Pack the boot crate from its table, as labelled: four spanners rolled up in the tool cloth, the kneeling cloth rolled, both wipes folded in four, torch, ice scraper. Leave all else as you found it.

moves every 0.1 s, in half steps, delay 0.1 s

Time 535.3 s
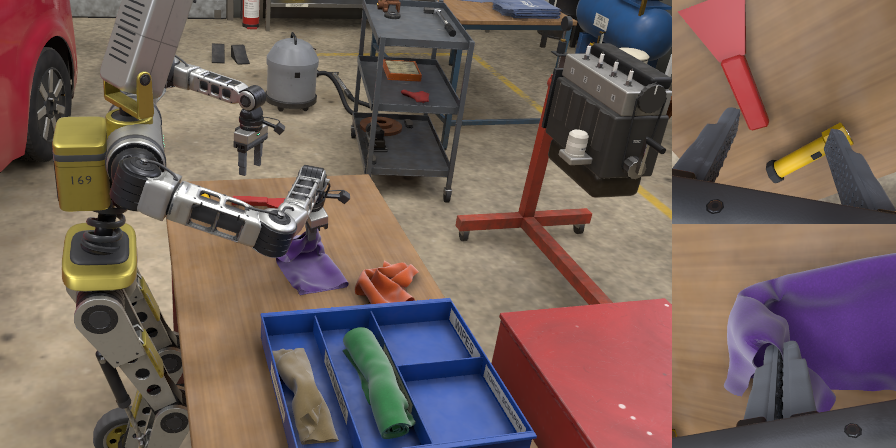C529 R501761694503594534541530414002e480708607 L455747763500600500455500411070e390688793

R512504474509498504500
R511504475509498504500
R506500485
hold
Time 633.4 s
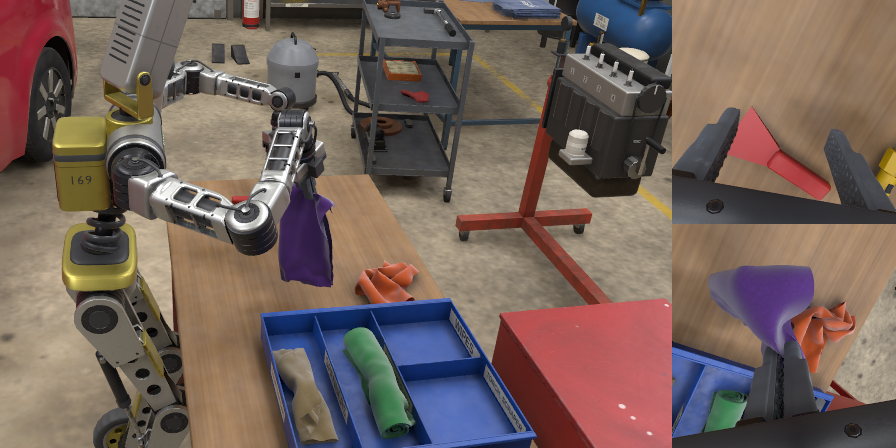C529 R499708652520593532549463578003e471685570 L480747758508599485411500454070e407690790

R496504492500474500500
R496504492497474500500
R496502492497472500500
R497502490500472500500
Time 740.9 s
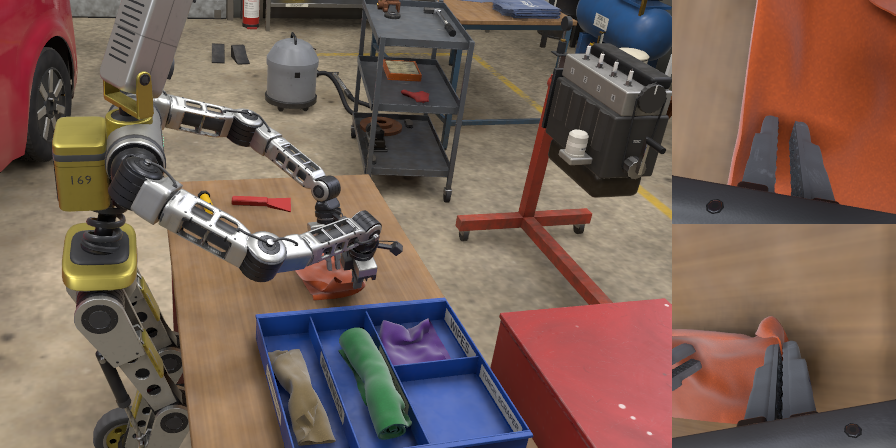C529 R531771658500594534531533411002e475715594 L518781689516595474404510475011e452706742

R511484508524498501500
R510484507524498501500
R510482507524498501500
R511482505523498499500
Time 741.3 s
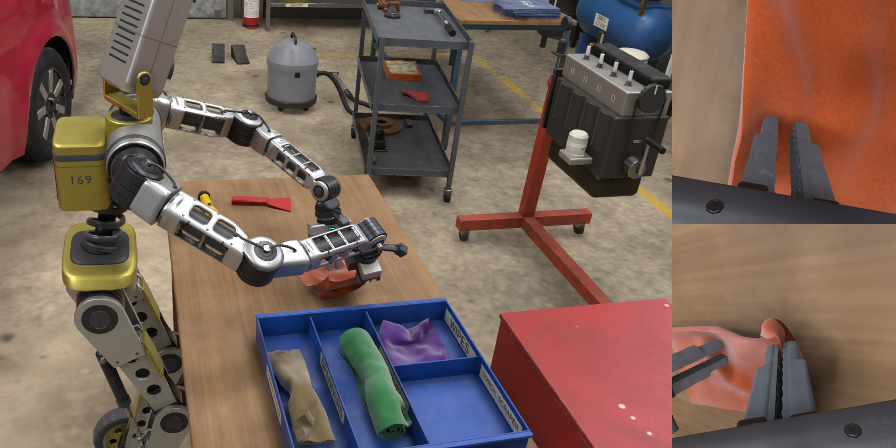C529 R533768659499586550532548418002e474717592 L518781689516595474404510475012e452706742

hold
R502496501504500501500
hold
hold
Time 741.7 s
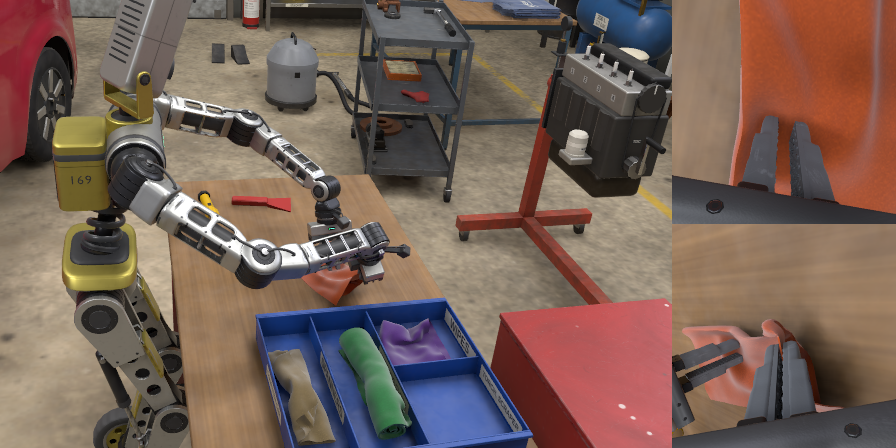C529 R534766660499582557533555423002e473718591 L518781689516595474404510475012e452706742

hold
hold
hold
R497492508496502492500
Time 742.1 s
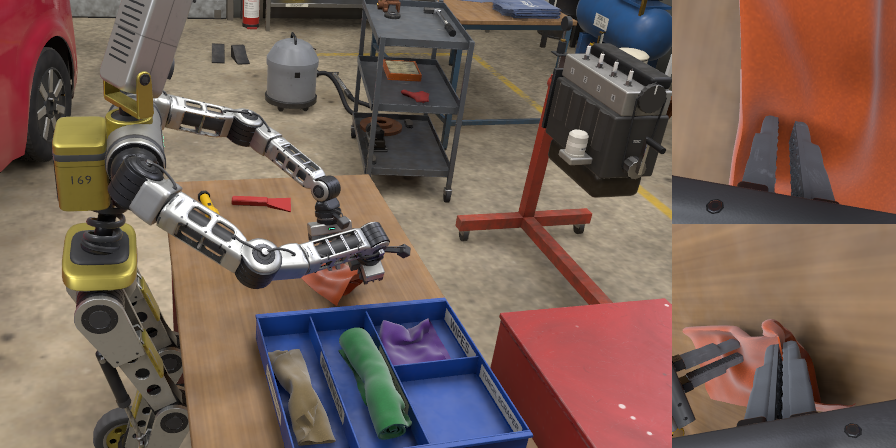C529 R534765660499582557532554423002e473718591 L518781689516595474404510475012e452706742

R494484515492502484500
R494478518491504481500
R496478519491504481500
R495478516491504481500 L500504500
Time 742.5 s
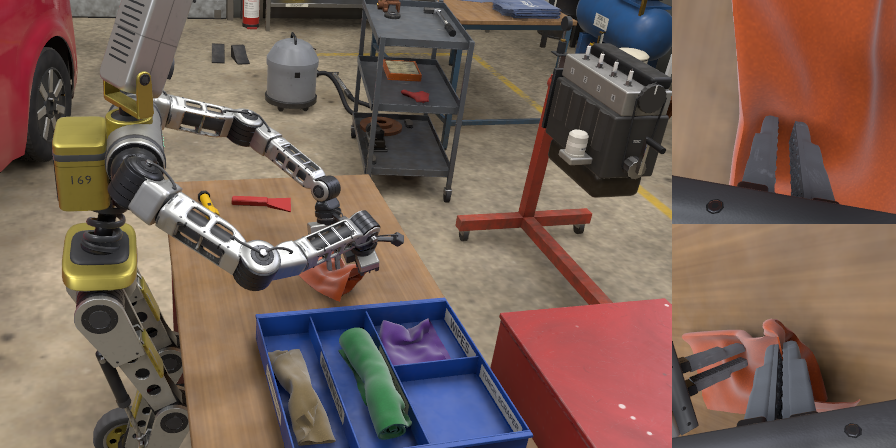C529 R533762663509585553536546419002e473717589 L518781689516595474404510475012e452706742

R495476516491502481500
R497476515491502481500 L498506499
R497478515491504481500
R498486509494502488500
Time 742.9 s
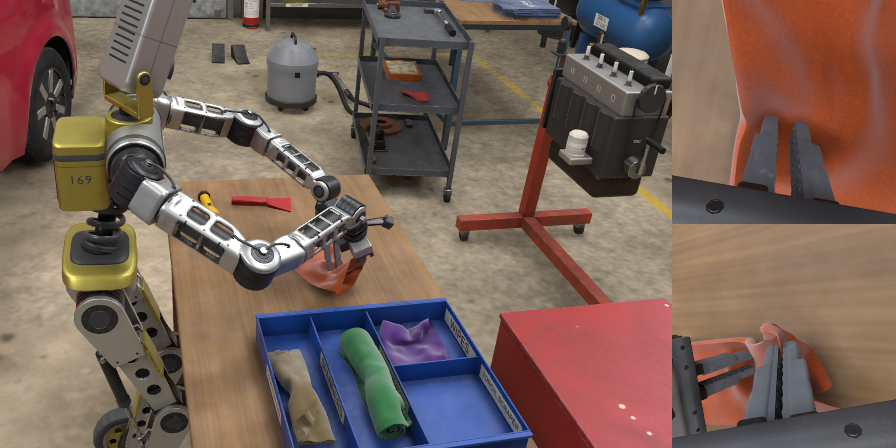C529 R532757667522586546540535415002e473716587 L518781689516595474404510475011e452706742

hold
hold
hold
hold
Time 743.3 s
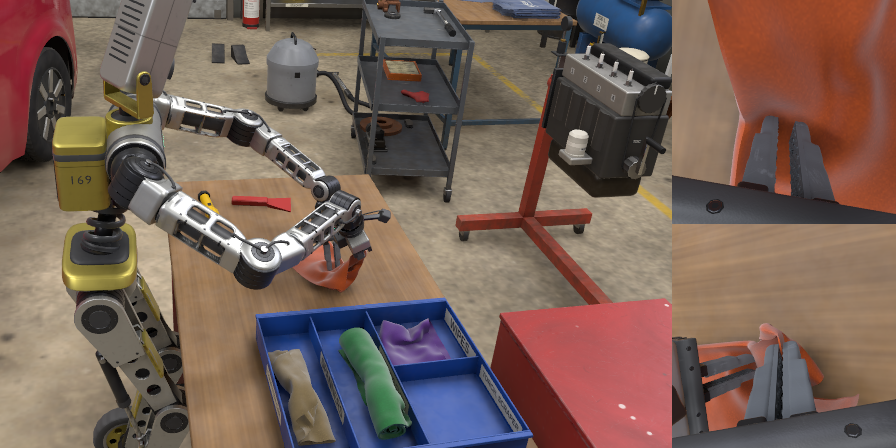C529 R532756667525586545541532415002e473715587 L518781689516595474404510475011e452706742

hold
R500502500
hold
R500502500
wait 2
R500510493496500505500
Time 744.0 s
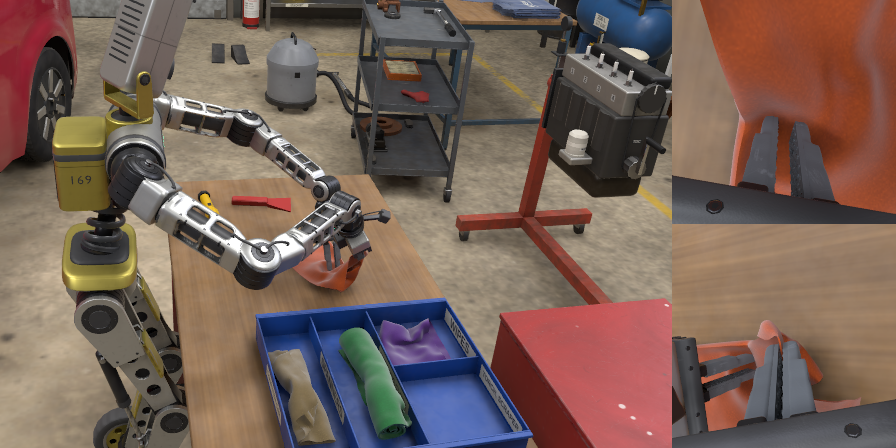C529 R532756667525586545541533415002e473715587 L518781689516595474404510475012e452706742

R499520484494502508500
R501526481495502511500
R503528480493500512500
R501526481493500512500
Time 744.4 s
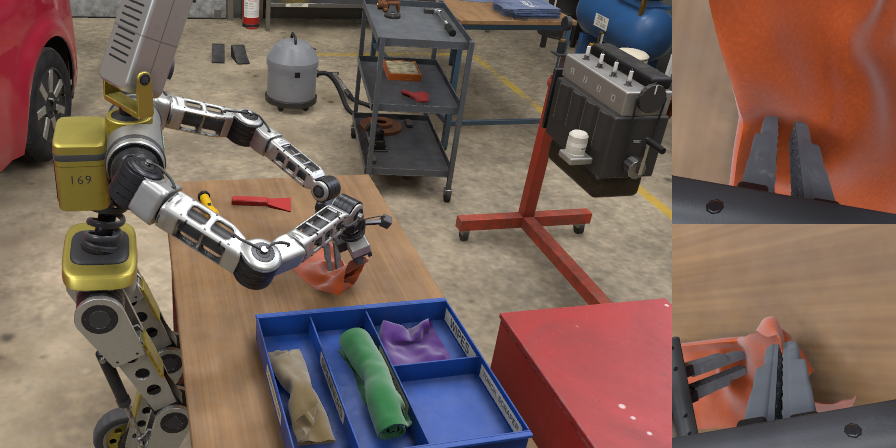C529 R532759665521588542538532413002e473715587 L518781689517595474404510475011e452706742

R499524482493502512500
R499526482492502511500
R499526484489502512500
R498528486487502511500
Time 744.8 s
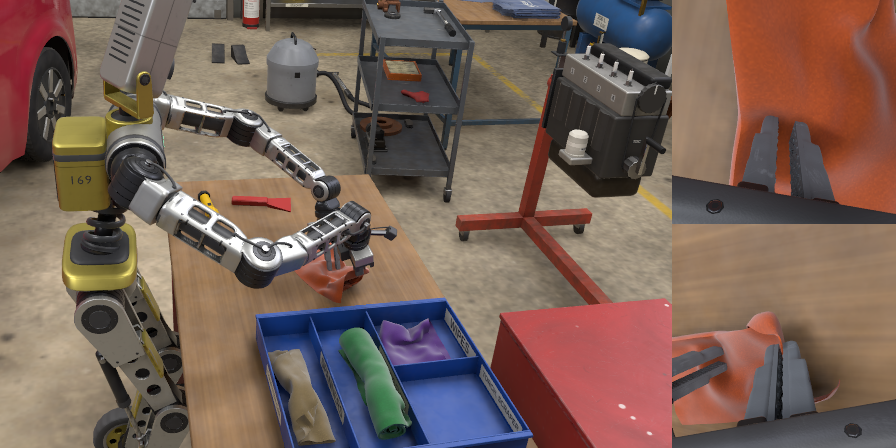C529 R532765661513592538535531412002e474716589 L518781689517595474404510475012e452706742

R498530486486502509500e509492519
R496530485484502508500
R496528485484502508500
R495528486481502509500
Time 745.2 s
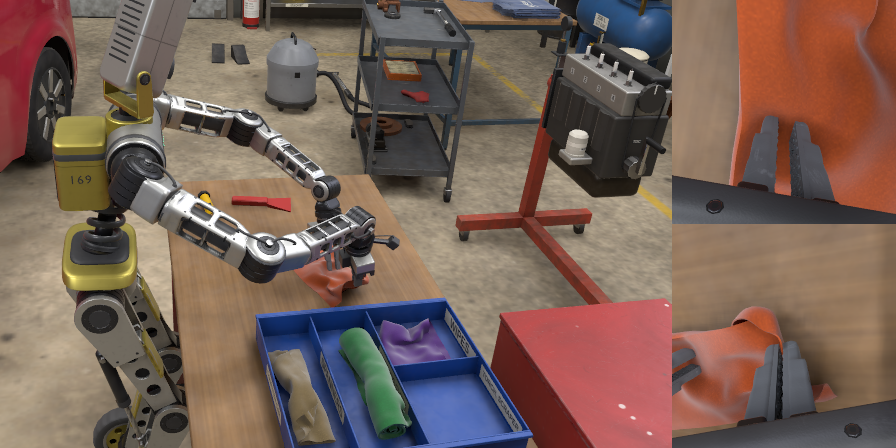C529 R531771658507596528531525408002e475715593 L518781689516595474404510475012e452706742

R497528488479502505500
R495528494476502502500
R495526494477502501500
R497514498486500499500 L500504500
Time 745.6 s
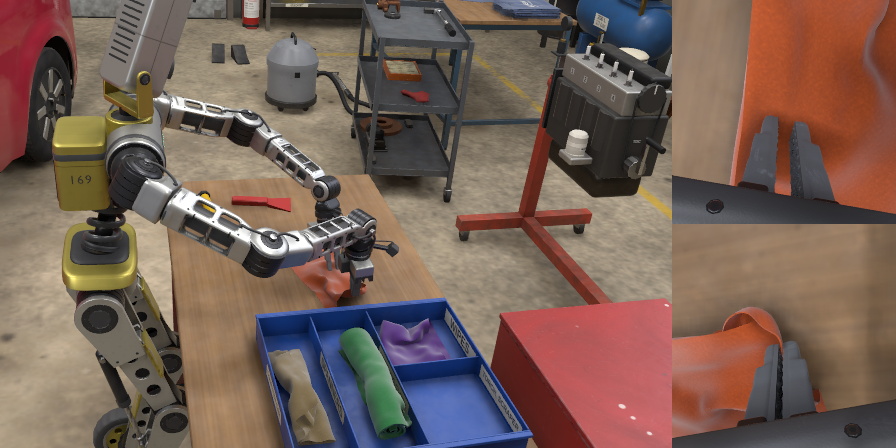C529 R530777655502599514529513405002e476715599 L518781689517595474404510475012e452706742

hold
L500506500
hold
R501500498499500502514
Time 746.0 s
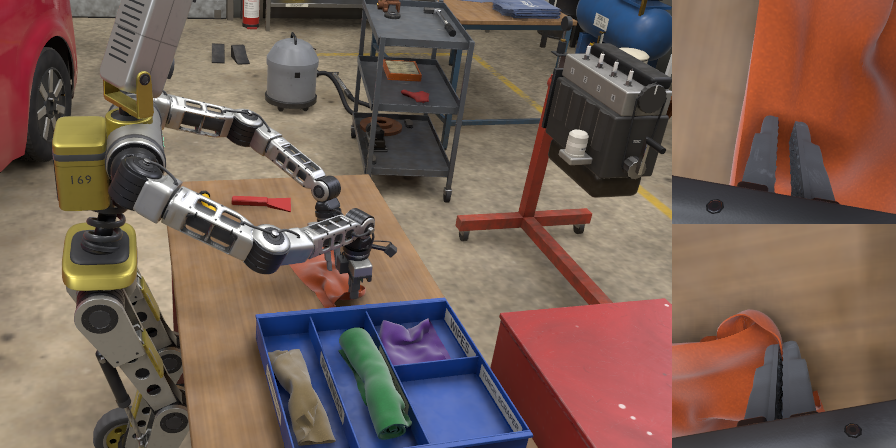C529 R530779655503600508529507405002e477715601 L518781689516595474404510475012e452706742

R500500500497500500512
R499498504494500501525 L498506499500500500500
R497498508494500501500
R497496510496500499534
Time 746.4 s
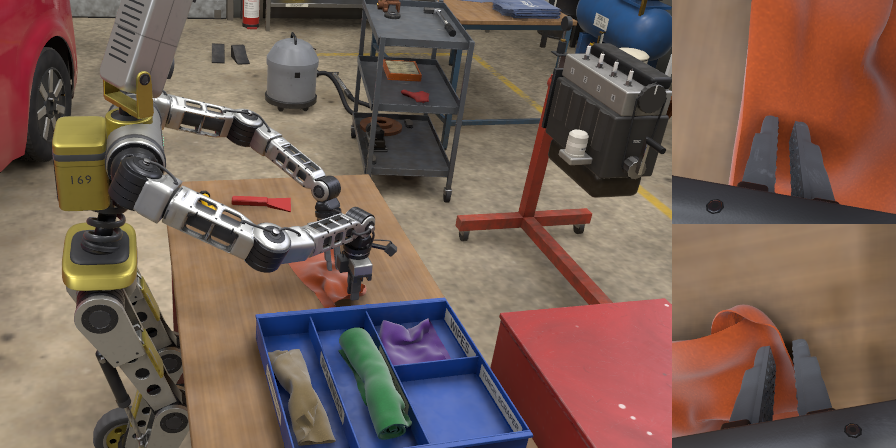C529 R529778655502600505529505404016e477714602 L518781689516595474404510475012e452706742

R501492516494500498500
R506486522491500498534
R509486522
R508488516
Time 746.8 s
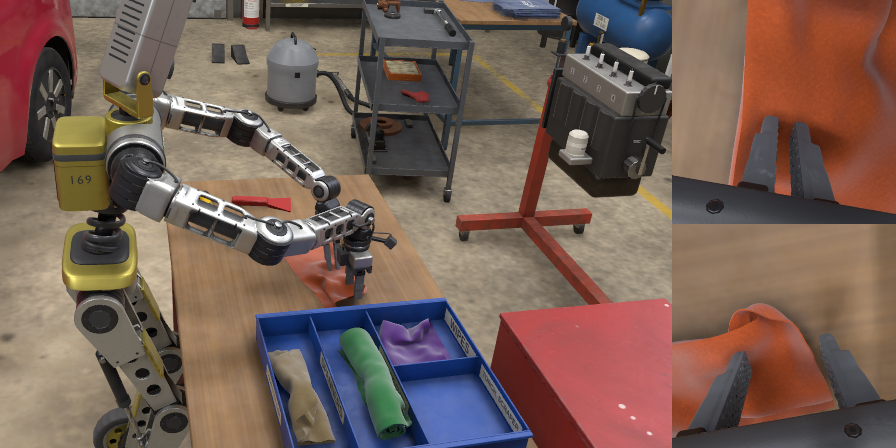C529 R530776659503600501529500404056e478713607 L518781689516595474404510475012e452706742

R504494508
hold
hold
hold
R504496501501486498495
